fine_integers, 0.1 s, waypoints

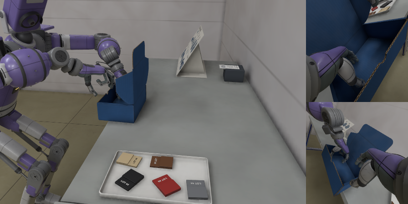R 514 -127 920, 25 21 -95, 73 60 33, 54, tips 15 12 125, 24 82 125, 6 82 125, -10 40 66. L 566 35 808, 0 0 -100, -88 48 0, 65, tips 16 -7 124, 23 -87 125, 6 -88 125, -10 -40 65. Base. Camera 849 -1053 1300, -13 90 -41, 99 14 1
51400,-12747,91987,12768,26869,4579,5448,1507,1241,12451,2390,8215,12542,636,8163,12528,-1001,4048,6643,56642,3456,80849,16070,-26986,-36,6540,1570,-697,12439,2344,-8720,12541,600,-8755,12546,-989,-3999,6543,0,0,0

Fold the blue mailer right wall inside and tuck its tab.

53431,-9310,90404,15538,26651,1868,6238,1506,812,12448,2346,8553,12541,659,8645,12521,-992,3962,6623,56584,3654,84777,16114,-26923,20,6969,1503,-454,12385,2326,-8931,12536,648,-8927,12480,-991,-3992,6549,63,-14,-2
